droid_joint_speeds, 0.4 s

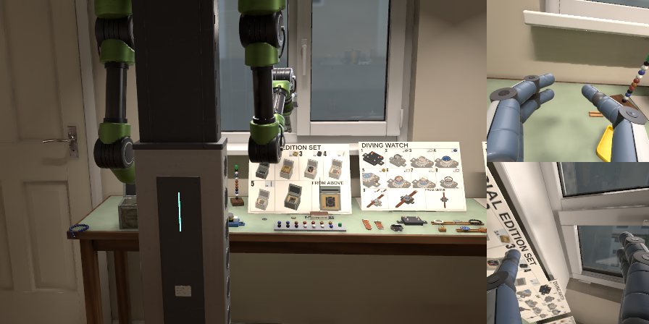R joints 11 0 135 0 -106 0, 566 -315 410, 91 -18 -36, 36 -7 93, 126, tips 0 -75 146, 12 74 147, -12 74 147. L joints -8 -19 86 112 -37 -26, 508 111 147, 99 -4 -15, -5 -100 0, 36, tips 0 27 145, 12 -26 147, -12 -26 146. Torso joints 728. Base. Camera -1507 -293 656, 97 8 -21, 8 -100 -2

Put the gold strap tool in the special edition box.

[-0.01, 0.01, -0.01, -0.01, 0.00, 0.01, 0.00, 0.000, 0.000, 0.000, 0.000, 0.000, 0.000, 0.000, 0.000, 0.000, 0.01, 0.01, -0.01, -0.01, -0.01, 0.01, 0.71, 0.000, 0.000, 0.000, 0.000, 0.000, 0.000, 0.000, 0.000, 0.000, 0.000, -0.183, -0.044, -0.006]
